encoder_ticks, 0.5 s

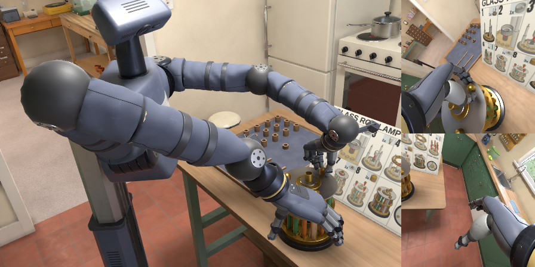R joints 6 136 -21 133 88 -22 49, 413 -372 340, 0 0 -100, 100 0 0, 96, tips 15 -12 123, 21 106 124, 4 106 125, -13 107 122, -28 104 102. L joints 86 -8 -100 50 -97 116 -17, 557 17 206, 0 0 -100, 28 -96 0, 29, tips 15 -25 124, 23 -69 125, 7 -69 125, -10 -40 66, -22 -39 60. Torso joints 778. Base. Camera 287 -917 892, -8 87 -49, 99 3 -11
2121,3591,1806,3557,3044,1796,2601,96,15,-12,123,21,106,124,4,106,125,-13,107,122,-28,104,102,3028,1962,909,2622,942,3365,1852,29,15,-25,124,23,-69,125,7,-69,125,-10,-40,66,-22,-39,60,778,0,0,2048

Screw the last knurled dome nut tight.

2126,3591,1809,3555,3062,1791,2586,96,15,-12,123,21,106,124,4,106,125,-13,107,122,-28,104,102,3046,1906,835,2451,1113,3365,1973,29,15,-24,124,23,-69,125,7,-70,125,-10,-40,66,-21,-39,60,775,0,0,2048
